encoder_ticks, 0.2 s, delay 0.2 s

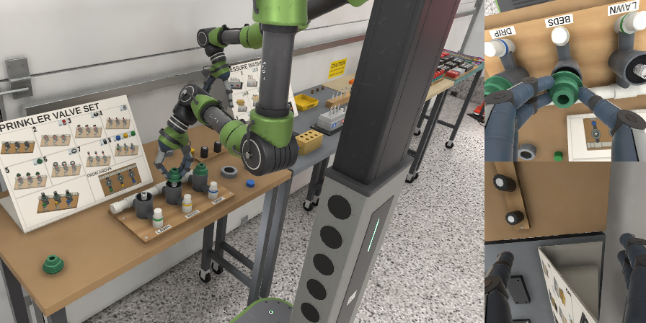R joints 0 49 27 0 -116 0, 643 -224 171, 0 0 -100, 100 0 0, 126, tips 0 -75 146, 12 74 147, -12 74 147. L joints -14 -14 108 -38 -93 -94, 381 212 118, -2 -4 -100, 26 97 -4, 28, tips 0 23 145, 12 -22 146, -12 -23 146. Torso joints 840. Camera -433 893 792, 55 -67 -50, -73 -67 11
2051,2607,2353,2046,729,2045,126,0,-75,146,12,74,147,-12,74,147,1893,1893,3272,1619,994,983,28,0,23,145,12,-22,146,-12,-23,146,840

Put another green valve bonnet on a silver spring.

2051,2607,2353,2046,729,2045,126,0,-75,146,12,74,147,-12,74,147,1896,1894,3262,1620,1004,986,13,0,14,143,12,-16,144,-12,-14,144,840
